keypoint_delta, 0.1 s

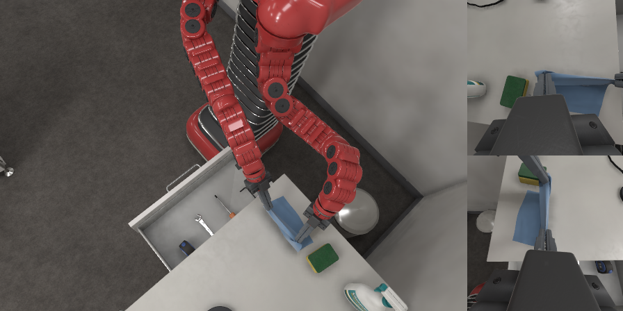R 224 1136 244, 41 73 -54, -80 0 -60, 2. L 323 1126 136, -30 82 -48, -75 11 66, 2. Camera 1395, 9 93 35, 100 -9 0

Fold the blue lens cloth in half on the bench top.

R530516515486503492492503500 L509517485501513529493516533
